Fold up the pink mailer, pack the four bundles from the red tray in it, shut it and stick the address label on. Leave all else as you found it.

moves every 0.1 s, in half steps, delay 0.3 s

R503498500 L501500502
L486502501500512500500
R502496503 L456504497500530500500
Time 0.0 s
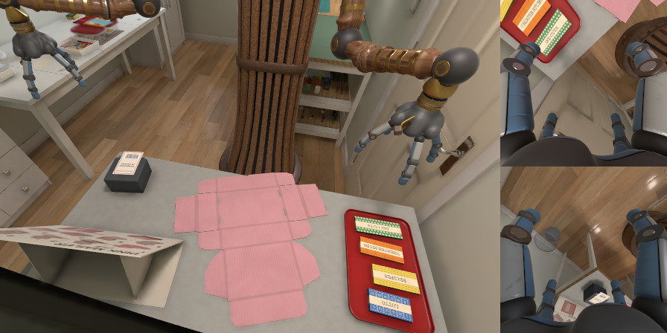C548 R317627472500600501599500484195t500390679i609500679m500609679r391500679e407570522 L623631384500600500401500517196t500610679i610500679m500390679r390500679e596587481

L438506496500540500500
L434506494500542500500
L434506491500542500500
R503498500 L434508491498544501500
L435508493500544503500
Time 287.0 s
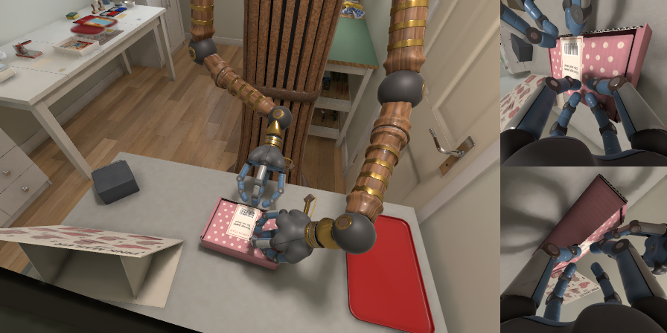C548 R515662358476560424483420442035t500480679i530500679m500535679r465500679e462600486 L518662327440574530575541551022t500521679i520500679m500480679r481498678e607583394

R496500491502500500500 Lr479517507
R496500493 Lt500501500
R496500493 Lt500500501
Lt500500501r478517507
Lt500499500
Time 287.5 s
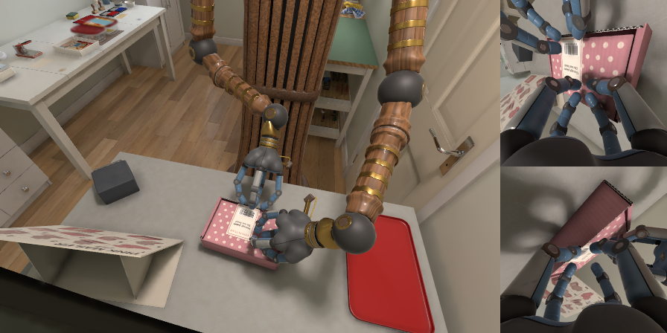C548 R514663356480567429481426435035t500480679i530500679m500535679r465500679e463600486 L518662327440574530575541551021t500521680i520500679m500480679r481499678e607583394

Lr478518508
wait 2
R498498498 Lr477518507
Lt500500499r476518507
R498496498
R498494498
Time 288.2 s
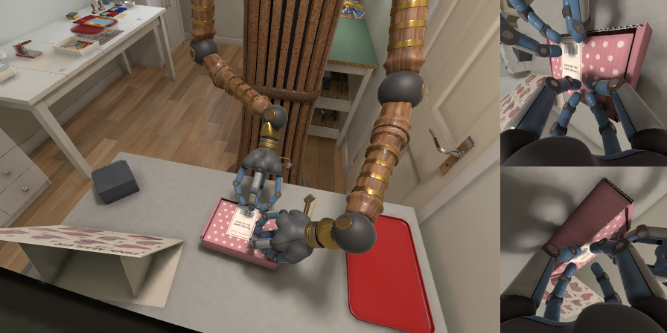C548 R514663355480567429481426435035t500480679i530500679m500535679r465500679e463600485 L518662326440574530575541551020t500520679i520500679m500480679r482499679e608583394

R500494498
R500494498 Lr475519506
R500492500t500502499
R500492500t500504498
R500494500t500502499 Lr475519507
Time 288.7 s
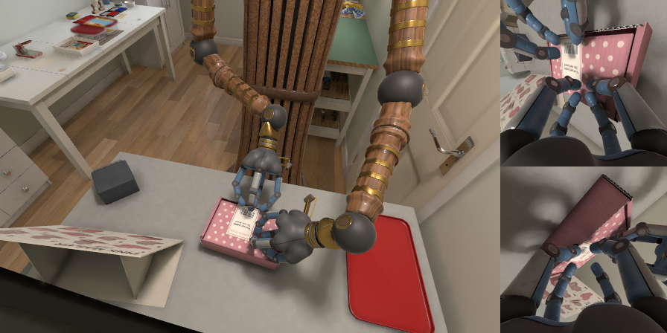C548 R513662354480567429481426435037t500479680i530500679m500535679r465500679e463600485 L518662326440574529575541551020t500520679i520500679m500480679r482499679e608583394

R500492498t500499500
Rt500499501 Lr475519507
Lr474519507
hold
hold
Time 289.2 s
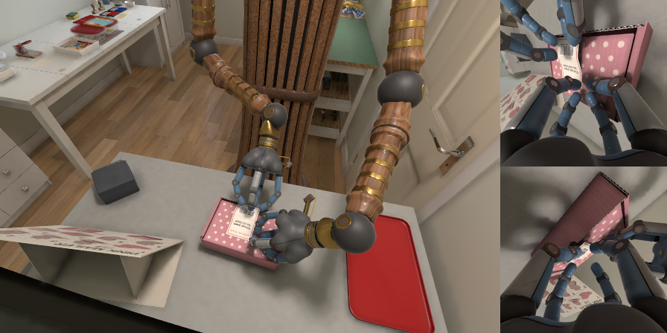C548 R513660353480567429481426435035t500481678i530500679m500535679r465500679e464600485 L518662326440574529575541551020t500520678i520500679m500480679r481500678e607583394

R496490501489510496500
R493480497480522492500
R491478494481526488500
R492478489486528482500 Lr474519507
R491476488491528477500
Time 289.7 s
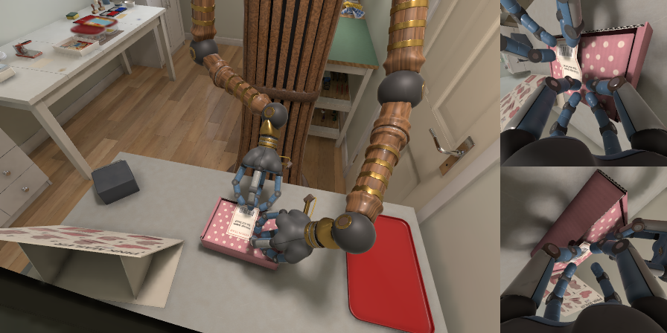C548 R512659353477564427476423440035t500480679i530500679m500535679r465500679e464600485 L518662326440574530575541551020t500520678i520500679m500480679r481500678e608583394

R491476488493526477500 Lr473519507
R494486493497516486500
hold
Lr473520508
hold
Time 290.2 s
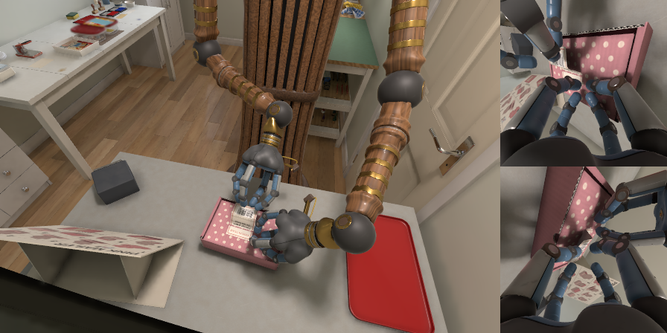C548 R510653350470561427449425457035t500480679i530500679m500535679r465500679e467600484 L518662326440574530575541551020t500520678i520500679m500480679r481500678e607583394

R498496500500502498500t500491500i499500500m500494500r506500500
R489486494497514484500t500485500i505500500m500499500r501500500
R479478486496528470500t500486500i506500500m500502500r498500500
R475480489494532462500e500502492
R477486497494530460500
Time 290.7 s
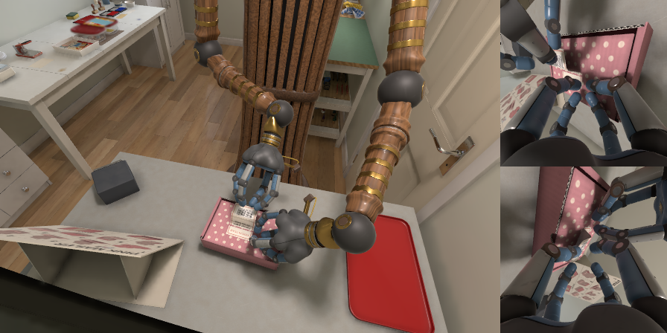C548 R509652350470562428446426459038t500476679i529500679m500533679r467500679e468600483 L518662326440574529575541551020t500520678i520500679m500480679r481500679e608583394

R482496502494528460500
R484502503493524458500 Lr472520507
R486506503495510456500
R486508501494496454500
R485512497494484454500
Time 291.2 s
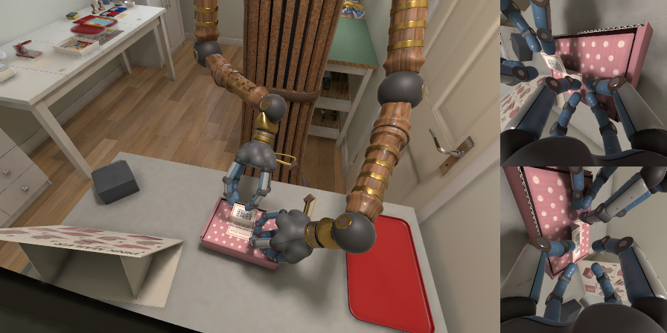C548 R503649348474569432415450482052t500465679i535500679m500536679r464500679e466600485 L518662326440574530575541551020t500520678i520500679m500480679r481500679e608583394

R489512496492476455500e449486537 Lr472520508
R491510494491474459500e440484525
R491510494491474465500e441486510
R493508495491476469500e443486502
R495508497492476473500 Lr472519507
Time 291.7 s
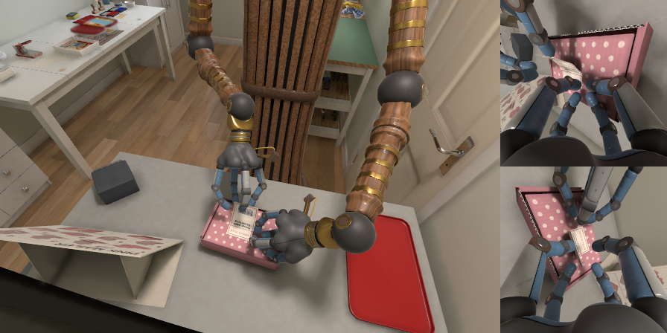C548 R501652347510570429404489475052t500465679i535500679m500536679r464500679e454597494 L518662326439574529575541551020t500520678i520500679m500480679r481500679e608583394

R497508496492476473500
R497508496493478475500
R497504495492482481500
R499504494493484485500e437478462
R501506496495484485500e447480460
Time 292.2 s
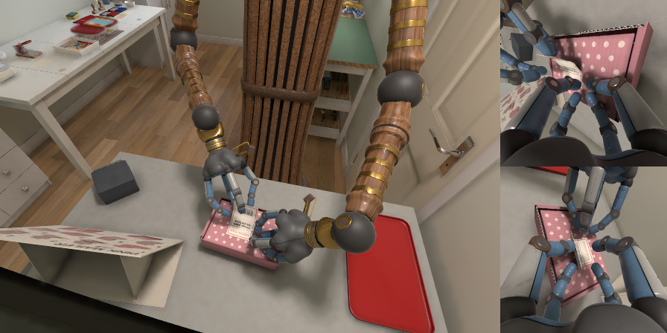C548 R501654346543558431411513456052t500465679i535500679m500536679r464500679e438593491 L518662326440574529575541551020t500520678i520500679m500480679r481500679e608583394

R501504496495484485500e457482460
R499502496496490489500 Lr471518507
hold
Lr471518508
Lr470518508
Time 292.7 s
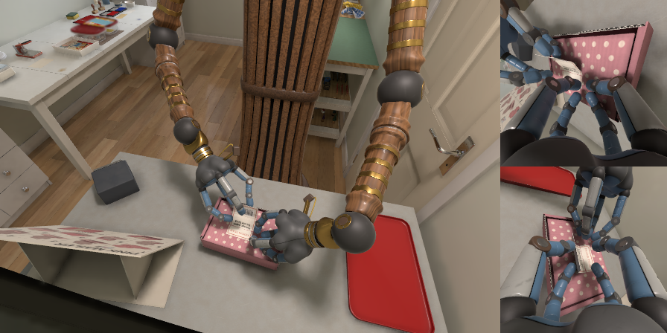C548 R501655344560548436421523443052t500465679i535500679m500536679r464500679e425588483 L518662326440574529575541551020t500520678i520500679m500480679r481501679e608583394

hold
hold
Lr471518508
R504500501
hold
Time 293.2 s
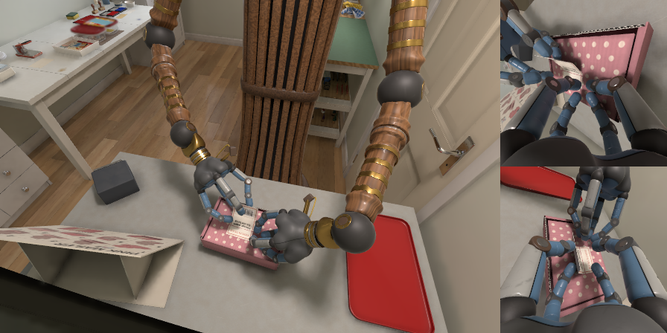C548 R501655344561546436422523442052t500465679i535500679m500536679r464500679e425588483 L518662326440574529575541551020t500520678i520500679m500480679r480500679e608583394

hold
R504498501503496505500t500502500i499500500m500498500r501500500
R506498501506494511500t500506500i495500500m500494500r505500500e497500486
R507498503509494512500
R505496503509496512500t500506500i495500500m500494500r505500500
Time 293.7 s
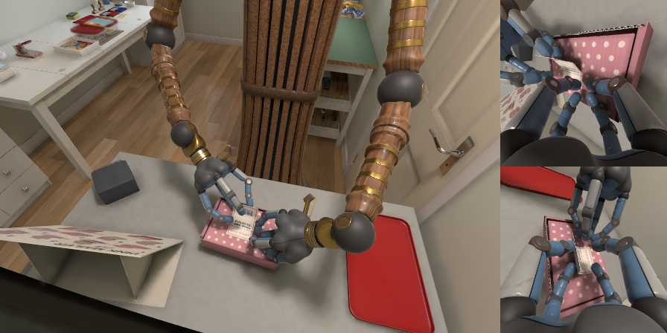C548 R501655344561547436422523442052t500465679i535500679m500536679r464500679e425588482 L518662326440574529575541551020t500520678i520500679m500480679r480500679e608583394

R505496503509496514500t500506500i495500500m500494500r505500500 Lr470517508
R506496501507496515500t500506500i495500500m500494500r505500500 Lr470517509
R506498501507494513500t500506500i495500500m500494500r505500500e506504482
R507498503509494512500t500506500i495500500m500494500r505500500
Rt500506500i495500500m500494500r505500500
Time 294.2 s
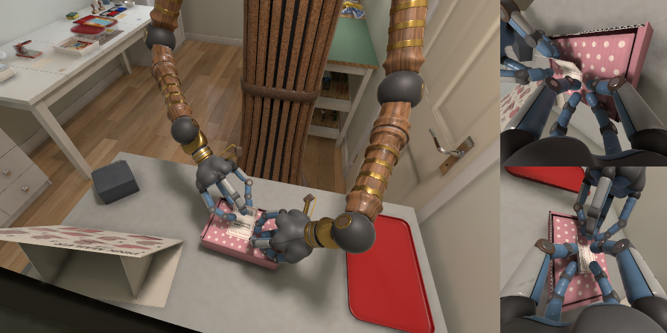C548 R502655345558559443422518440034t500474679i529500679m500528679r471500679e427589480 L518662326440574529575541551020t500520678i520500679m500480679r480500679e608583394

Rt500506500i494500500m500493500r506500500
Rt500506499i494500499m500493499r506500499
Rt500506499i494500499m500493499r506500499
Rt500506500i494500500m500493499r506500500
Rt500505500m500494500 Lr470517508
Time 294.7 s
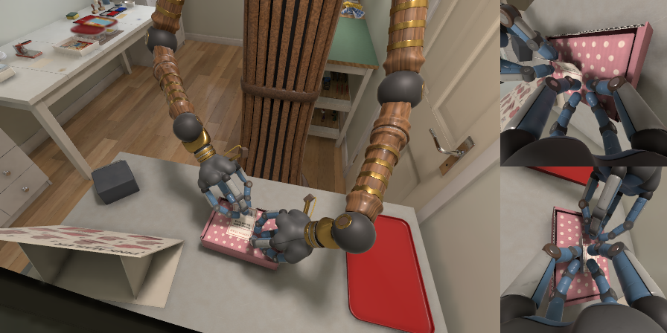C548 R503655345555565448423515438016t500483679i521500679m500519680r478500679e428590478 L518662326440574529575541551020t500520678i520500679m500480679r481500679e608583394

Rt500505500i495500500m500494500r505500500
Rt500501499i500500499m500494499r501500499 Lr470516508
Rt500504498i494500497m500495497r505500497
Rt500508495i489499493m499490493r510500494
Rt500512493i484499491m499485490r515500492
